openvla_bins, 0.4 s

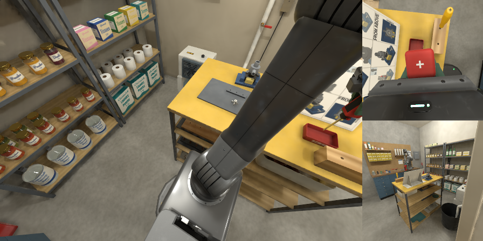R 590 -48 468, 39 64 67, -31 77 -56, 42. Base. Head 29 54. Camera 1518, 0 -58 -81

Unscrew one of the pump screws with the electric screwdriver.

96 67 166 128 105 95 67 128 128 128 128 128
